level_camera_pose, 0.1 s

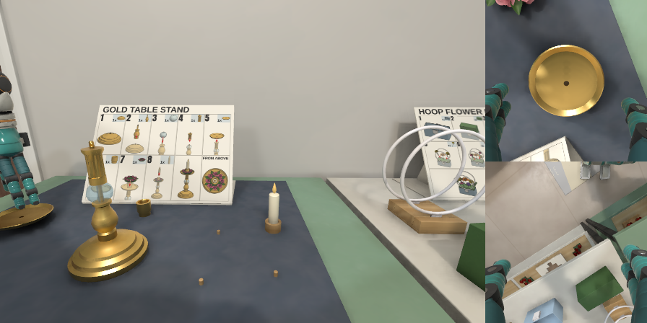R 422 -21 19, 0 100 0, -85 0 52, 126, tips 0 -75 146, 12 74 147, -12 74 147. L -515 205 485, 0 100 0, -82 0 57, 126, tips 0 75 145, 12 -74 147, -12 -74 147. Base. Camera 291, 0 26 96, 100 0 0
R606495255500600500415500552126t500500500i500500500m500500500 L371551371500600500418500557126t500500500i500500500m500500500 B500500500

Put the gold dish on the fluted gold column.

L371552371
